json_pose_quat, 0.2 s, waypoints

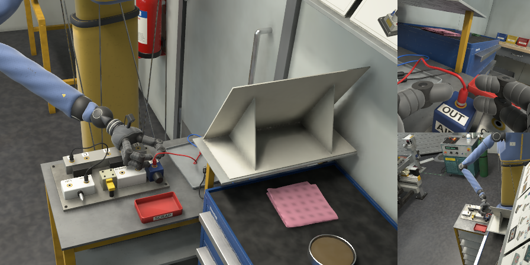R 836 -358 82, 97 19 -14, 21 -97 13, 26, tips 0 -25 159, 15 24 160, -15 23 160. Base. Camera 1937 -1088 1116, -63 52 -57, 60 80 6
{"arm": {"position": [0.836, -0.358, 0.082], "rotation": [0.019, -0.744, -0.123, -0.657], "gripper": 0.026, "thumb": [0.000, -0.025, 0.159], "index": [0.015, 0.024, 0.160], "middle": [-0.015, 0.023, 0.160]}, "base": [0.000, 0.000, 0.000]}

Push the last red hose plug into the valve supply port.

{"arm": {"position": [0.828, -0.360, 0.086], "gripper": 0.029, "thumb": [0.000, -0.028, 0.159], "index": [0.015, 0.027, 0.160], "middle": [-0.015, 0.027, 0.160]}}
